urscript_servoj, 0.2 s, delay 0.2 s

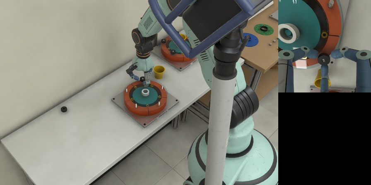R joints 15 29 112 4 32 15, 429 -116 890, 0 0 -100, 84 -54 0, 32, tips 0 -24 133, 21 12 133, -21 12 132. Torso joints 288. Base. Camera -211 755 1932, 42 -55 -72, -79 -61 1
servoj([0.2564, 0.5084, 1.9557, 0.0645, 0.5603, 0.2652])
rq_move(197)
set_thumb([0.000, -0.024, 0.133])
set_index([0.021, 0.012, 0.133])
set_middle([-0.021, 0.012, 0.132])
set_torso([0.288])
set_base([0.000, 0.000, 0.0000])

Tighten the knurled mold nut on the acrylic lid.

servoj([0.2564, 0.5091, 1.9541, 0.0642, 0.5611, 0.2113])
rq_move(196)
set_middle([-0.021, 0.013, 0.133])
